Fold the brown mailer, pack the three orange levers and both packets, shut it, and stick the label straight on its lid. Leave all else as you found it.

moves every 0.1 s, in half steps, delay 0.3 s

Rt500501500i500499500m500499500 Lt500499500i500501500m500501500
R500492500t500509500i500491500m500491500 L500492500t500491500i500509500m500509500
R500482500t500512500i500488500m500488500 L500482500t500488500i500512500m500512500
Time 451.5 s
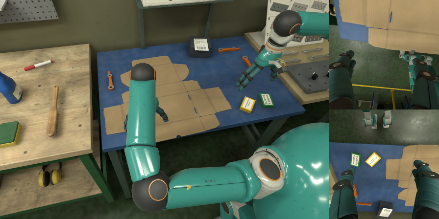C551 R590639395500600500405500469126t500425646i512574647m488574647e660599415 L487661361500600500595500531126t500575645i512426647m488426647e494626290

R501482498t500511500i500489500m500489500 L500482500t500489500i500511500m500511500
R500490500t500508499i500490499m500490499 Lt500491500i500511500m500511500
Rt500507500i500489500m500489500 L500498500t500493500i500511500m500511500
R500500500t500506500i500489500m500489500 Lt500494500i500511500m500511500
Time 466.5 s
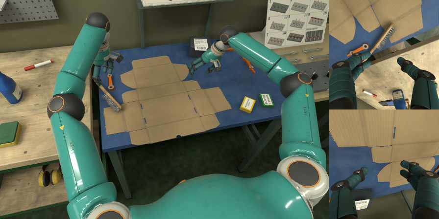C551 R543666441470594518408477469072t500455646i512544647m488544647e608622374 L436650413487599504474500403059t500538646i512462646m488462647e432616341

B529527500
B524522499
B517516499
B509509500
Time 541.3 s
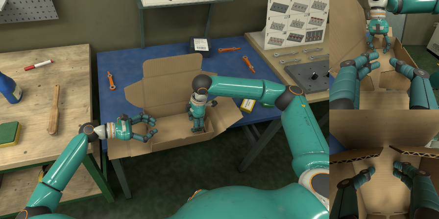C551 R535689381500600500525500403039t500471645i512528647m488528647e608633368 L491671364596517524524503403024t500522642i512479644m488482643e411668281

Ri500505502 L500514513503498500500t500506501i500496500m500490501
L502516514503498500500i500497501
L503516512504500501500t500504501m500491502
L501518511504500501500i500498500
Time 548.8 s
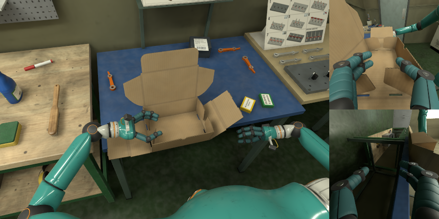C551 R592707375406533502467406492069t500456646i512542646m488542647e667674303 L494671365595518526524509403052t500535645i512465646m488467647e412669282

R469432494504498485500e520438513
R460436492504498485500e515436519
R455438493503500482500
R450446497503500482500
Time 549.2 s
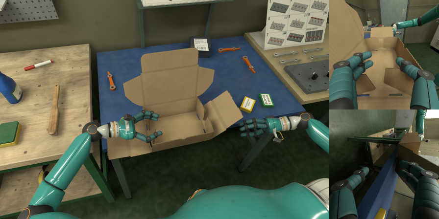C551 R590691374408539503461408490069t500456646i512542646m488542647e672662304 L494671365595518526524509403052t500535645i512465646m488467647e412669282

R443452502503498482500
R438454502503498482500
R436458501505500481500
R434466500505500481500
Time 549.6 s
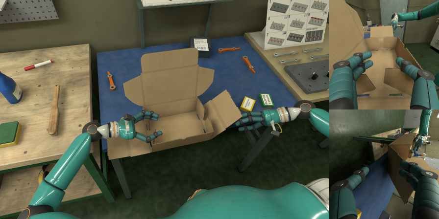C551 R579678373414551503449415487068t500456646i512542646m488542647e674644313 L494671365595518526524509403052t500535645i512465646m488467647e412669282

R435470503505500481500i500501500e468482564
R438474508504500478500e454516576
R440474512505500474500e441532586
R435480516507500468500e424526598
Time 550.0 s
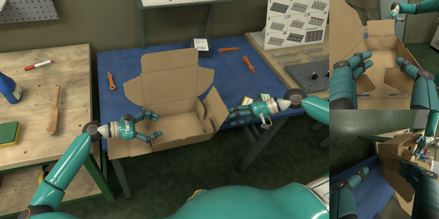C551 R566669373423563504437424484068t500456646i512542646m488542647e668634326 L494671365595518526524509403052t500535645i512465646m488467647e412669282

R430492519508500463500i500502501
R446498514506500472500i500504501
R472500506
Ri500505501
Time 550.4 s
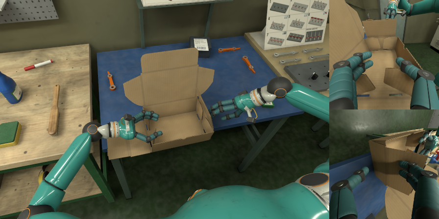C551 R555665375435576506425437481068t500456646i512540646m488542647e658639340 L494671365595518526524509403053t500535645i512465646m488467647e412669282

hold
Ri500505500
Lt500498500i500502500m500501500
L497512500496500499500t500495500i500505500m500503500
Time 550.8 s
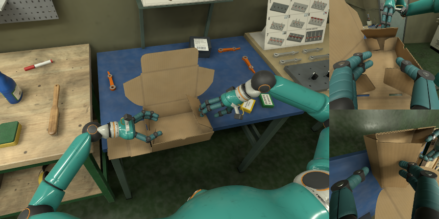C551 R548665376445583509418447479068t500456646i512541647m488542647e648639350 L494671365595518526524509403053t500535645i512465646m488467647e412669282

Ri500504500 L498512499494500498500t500492499i500507499m500505499
L500512497492500497500t500494499
L500512497492500497500t500498500i500502500m500500499
L498512499t500502501i500499501m500497501
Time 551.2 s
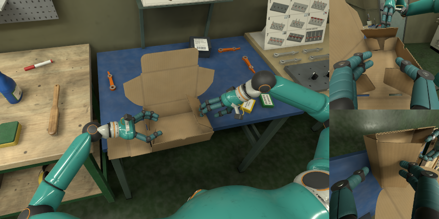C551 R548665376444583508418447479069t500456646i512542647m488542647e648639350 L494671365595518526524509403049t500534645i512466646m488468647e411669282

Lt500504501i500497501m500496501
Lt500504501m500495501
hold
Ri500502500 Lt500503500
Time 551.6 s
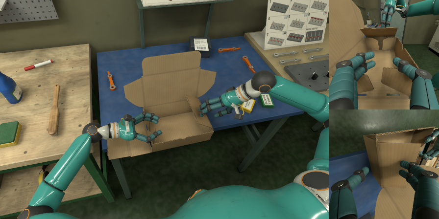C551 R548665376444583508418447479069t500456646i512543647m488542647e648639350 L494671364595518525524505403040t500529644i512470646m488473646e411669281

Lt500503500i500499500
R493504502502500494500 Lm500496500
R474516508504500478500 Li500499500
R457528513509500462500 Li500499500
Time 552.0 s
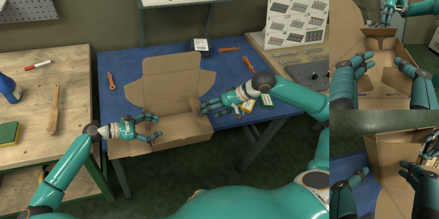C551 R548665376444583508418447479069t500456646i512543647m488542647e648639350 L494671364595518525524505403044t500531645i512468646m488471646e411669281

R464544510513500450500i500501501
R481550505515502448500i500500501
R493536502508502466500
Ri500498501
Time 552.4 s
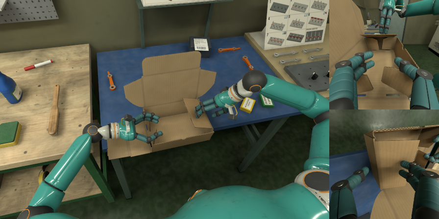C551 R543669378461591512410464476070t500456646i512544646m488542647e633638360 L494671364595518525524505403046t500532645i512468646m488471646e411669281

R502506504501500496500i500497500
Ri500496500
Ri500495500
Ri500494500
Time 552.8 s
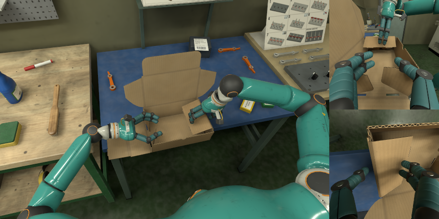C551 R542675378479596517404484476071t500456646i512546647m488542647e626637363 L494671364595518525525505403046t500532645i512467646m488471646e411669281

hold
Ri500494500
Ri500495500
hold
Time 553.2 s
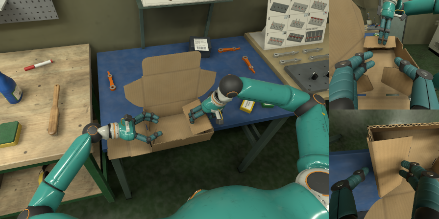C551 R542675378480596517404484475070t500456646i512545647m488542647e626637363 L494671364595518525525505403046t500532645i512467646m488471646e411669281

hold
hold
hold
hold
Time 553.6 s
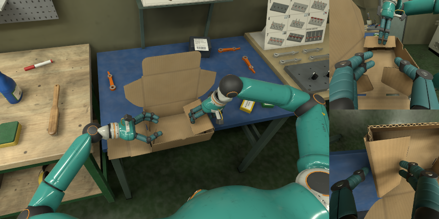C551 R542675378480596517404484475069t500456646i512542647m488542647e626637363 L494671364595518525525505403046t500532645i512467646m488471646e411669281

R499506502t500503500i500498500m500497500
R499512502t500505500i500499500m500495500
R499514502500500500500i500500499
R499512502t500505500i500501500m500495500
